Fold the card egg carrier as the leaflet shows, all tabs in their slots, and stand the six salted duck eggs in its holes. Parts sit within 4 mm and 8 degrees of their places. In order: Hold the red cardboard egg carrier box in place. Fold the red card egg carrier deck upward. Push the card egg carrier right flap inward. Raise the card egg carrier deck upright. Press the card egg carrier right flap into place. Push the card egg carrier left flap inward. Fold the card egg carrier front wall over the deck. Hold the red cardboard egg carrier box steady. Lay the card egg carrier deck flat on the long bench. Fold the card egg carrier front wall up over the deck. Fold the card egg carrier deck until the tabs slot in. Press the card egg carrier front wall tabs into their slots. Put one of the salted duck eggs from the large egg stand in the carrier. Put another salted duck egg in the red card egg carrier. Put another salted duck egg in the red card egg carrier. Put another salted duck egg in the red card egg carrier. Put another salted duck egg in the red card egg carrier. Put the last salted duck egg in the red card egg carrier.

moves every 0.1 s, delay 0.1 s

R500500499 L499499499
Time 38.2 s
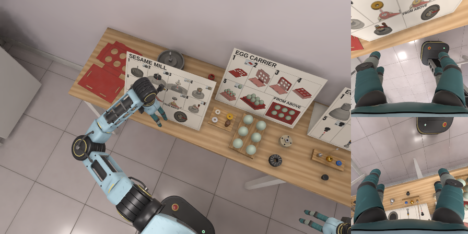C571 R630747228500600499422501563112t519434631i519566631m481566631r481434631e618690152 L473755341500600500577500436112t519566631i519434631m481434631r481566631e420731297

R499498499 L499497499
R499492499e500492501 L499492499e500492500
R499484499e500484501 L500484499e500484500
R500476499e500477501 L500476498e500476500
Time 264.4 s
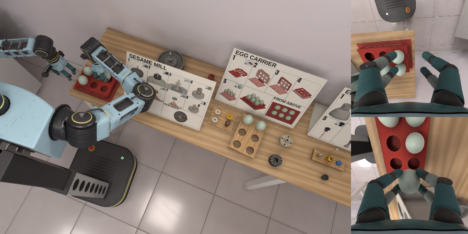C571 R412783403499600499536501593024t518480631i519520631m481522631r481477631e464731348 L364774400501600501411500546049t519532631i519467631m481467631r481533631e288727394

R499528504i502492498m501488496r502509497 L494499498500500501500
R500523500i502492497m501488496r502509497
R500516498i502492498m501489497r502510498
R500509498i502492498m501489497r502510498
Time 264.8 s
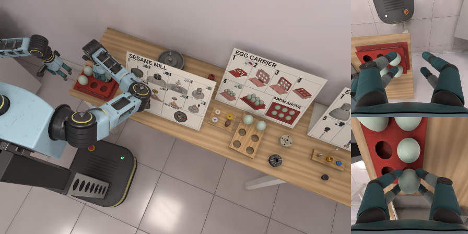C571 R411792405499600499536501593024t518480631i519520631m481522631r481477631e462733348 L362774399500600500411500546049t519532631i519467631m481467631r481533631e286727394

R499504498i502493498m501489497r502510498
Ri502492498m501488496r502510497
Rt500505499i502492498m501488496r502509497
Ri502492498m501488496r502509497
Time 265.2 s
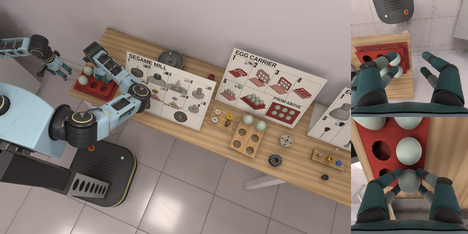C571 R411794405499600500536500593024t518480631i519520631m481522631r481477631e462734348 L362774399500600500411500546049t519532631i519467631m481467631r481533631e286727394

Ri502492497m501489496r502509497
Rt499506498i502493497m501489496r502510497
Ri502493498m501489497r502510497
R501501499i502493498m501489497r502510497
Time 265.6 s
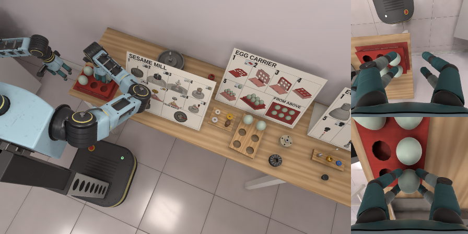C571 R411794405499600500536500593024t519479631i519520631m481522630r481476631e462734348 L362774399500600500411500546049t519532631i519467631m481467631r481533631e286727394

R502503498i502493498m501489497r502510497
R502505498i502493498m501489497r502510498
R502506499i502493498m501489497r502509498
R502505499i502493498m501488497r502509498
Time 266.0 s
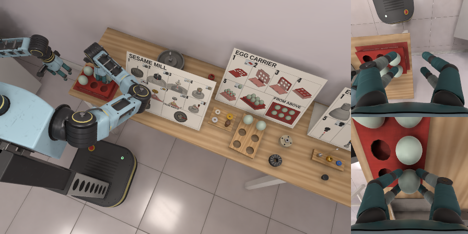C571 R411795405499600500536500593024t518479631i519520631m481522631r481477631e462734347 L362774399500600500411500546049t519532631i519467631m481467631r481533631e286727394

R501504499i502493498m501488497r502509498
R501503499i502493498m501488497r502509498
Ri502493498m501489497r502510498
Ri502493498m501489496r502510497
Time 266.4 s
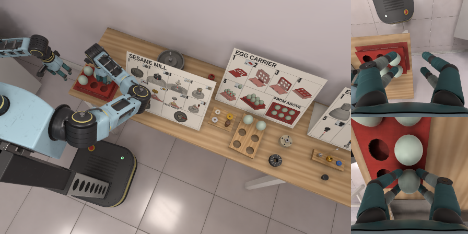C571 R412797405499600500536500593024t518479631i519520631m481522631r481476631e462735347 L362774399500600500411500546049t519532631i519467631m481467631r481533631e286727394

Rt500506499i502493498m501489496r502510497
R501500499i502493498m501489497r502510497
Ri502493498m501489497r502509497
Ri502493498m501489497r502510498
Ri502493498m501489497r502510498
Ri502493498m501489497r502510498
Rt499505499i502494499m501491498r502508498
Rt500502499i501498499m500497499r501503499
Rt500499500i500501500m500501500r500499500
Rt500497500i500503500m500503500r500497500
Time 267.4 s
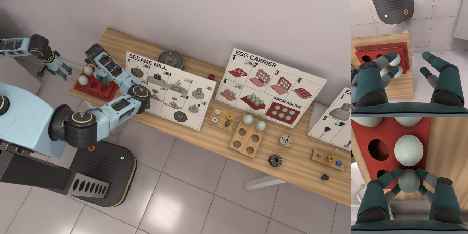C571 R412797405499600500536500593026t519479631i519521631m481523631r481476631e462735347 L362774399500600500411500546049t519532631i519467631m481467631r481533631e286727394

Rt500495500i500505500m500505500r500495500
Rt500486500i500514500m500513500r500487500
Rt500486500i500514500m500510500
Rt500492500i500509500m500506500r500495500
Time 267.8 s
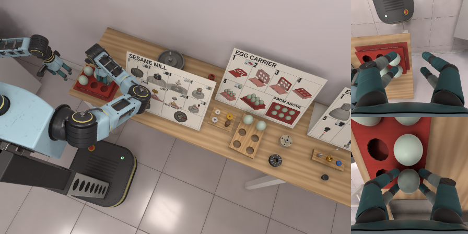C571 R412797405499600500536500593043t519469631i519528631m481531631r481468631e462735347 L362774400500600500411500546049t519532631i519467631m481467631r481533631e286727394

Rt500499500i500503500
hold
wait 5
R500497499
R500494499
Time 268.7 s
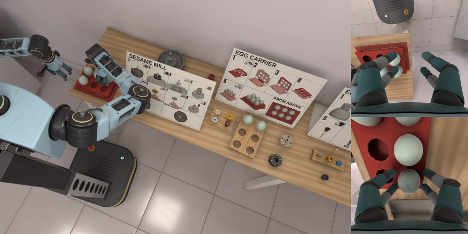C571 R412797405499600500536500593053t519465631i519534631m481534631r481465631e462735347 L362774399500600500411500546049t519532631i519467631m481467631r481533631e286727394

R501489499e503493503
R501483499
R501475497
R501469494
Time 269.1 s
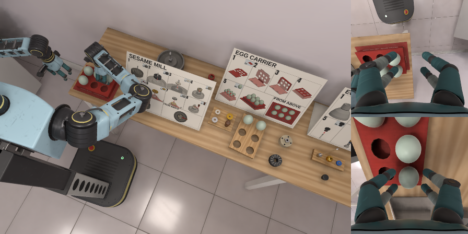C571 R412791405499600500536500593053t519465631i519534631m481534631r481465631e463732347 L362774399500600500411500546049t519532631i519467631m481467631r481533631e286727394

R499466488
R497467482500502500500
R494472476499503500500
R493479470499505500500
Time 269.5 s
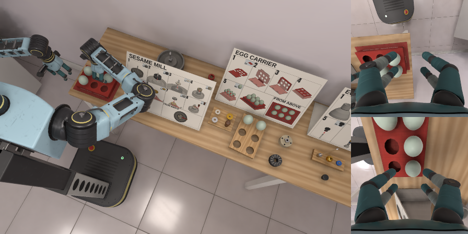C571 R412781401499600501537500593053t519465631i519534631m481534631r481465631e466730347 L362774399500600500411500546049t519532631i519467631m481467631r481533631e286727394

R492486467499505500500
R492490464499505500500
R492493463499504499500
R492495462499504500500
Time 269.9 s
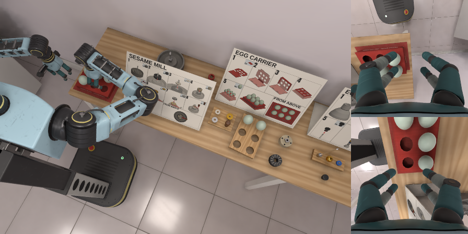C571 R409776388499600501543500590053t519465631i519534631m481534631r481465631e470731342 L362774399500600500411500546049t519532631i519467631m481467631r481533631e286727394

R494497469
R496499478
R498500488
hold
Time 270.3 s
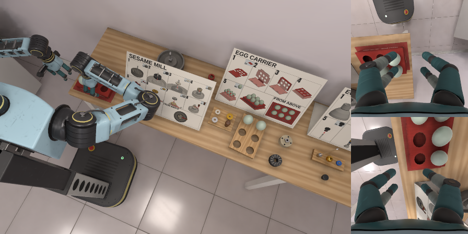C571 R407775379499600500545500589053t519465631i519534631m481534631r481465631e471732339 L362774399500600500411500546049t519532631i519467631m481467631r481533631e286727394

hold
hold
hold
B500498500
B499493500
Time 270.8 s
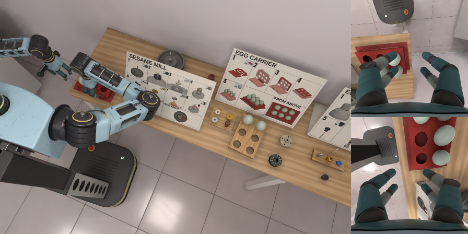C571 R407775379499600500545501589053t519465631i519534631m481534631r481465631e471732339 L362774399500600500411500546049t519532631i519467631m481467631r481533631e287727394

B499487500
B499481500
B498476500
B497471500
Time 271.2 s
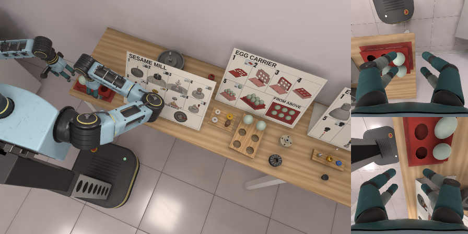C571 R412775377499600500545501589053t519465631i519534631m481534631r481465631e476732337 L368774397500600500411500546049t519532631i519467631m481467631r481533631e291727392

B497466500
R500499498 B497460500
B496456500
B496452499
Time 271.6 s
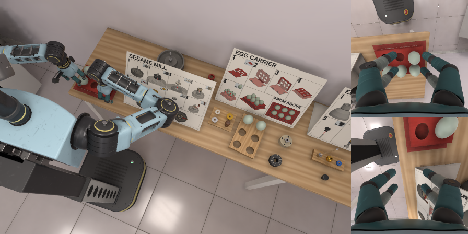C571 R429775370499600500545501589053t519465631i519534631m481534631r481465631e494732330 L384774390500600500411500546049t519532631i519467631m481467631r481533631e309727385

B495448499
B495444500
B495441500
B495438500
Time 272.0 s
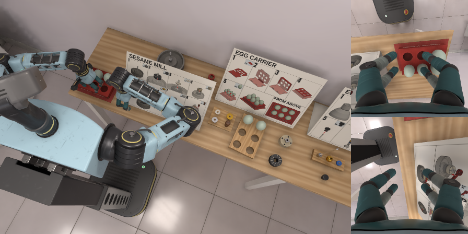C571 R452775360499600500545501589053t519465631i519534631m481534631r481465631e516732321 L407774381500600500412500547049t519532631i519467631m481467631r481533631e331727376

B494435500
B494433500
B494431499
B494430499
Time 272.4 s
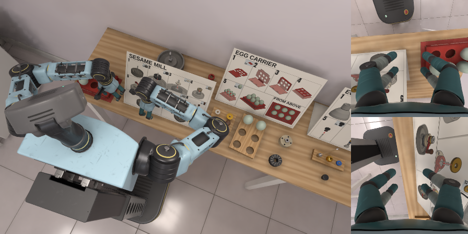C571 R479775349499600500545501589053t519465631i519534631m481534631r481465631e543732309 L434774370500600500412500547049t519532631i519467631m481467631r481533631e358727364

B494429500
B494429500
B494429500
B494430500
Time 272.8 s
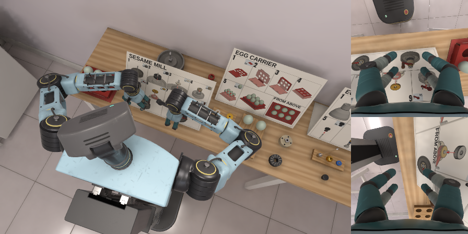C571 R508775337499600500545501589053t519465631i519534631m481534631r481465631e571732297 L463774358500600500412500547049t519532631i519467631m481467631r481533631e387727353

B494431500
B494432499
B494433499
B494436500
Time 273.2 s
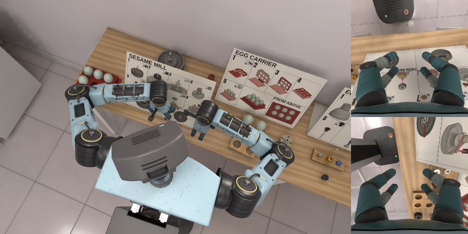C571 R535775326499600500545501589053t519465631i519534631m481534631r481465631e599732286 L490774346500600500412500547049t519532631i519467631m481467631r481533631e415727341

B495439500
B495442500
B495445500
B496449500
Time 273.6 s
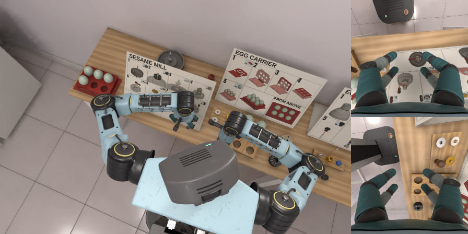C571 R559775316499600500545501589053t519465631i519534631m481534631r481465631e623732276 L514774337500600500412500547049t519532631i519467631m481467631r481533631e438727331

B496453499
B496457499
B497462500
B498467500
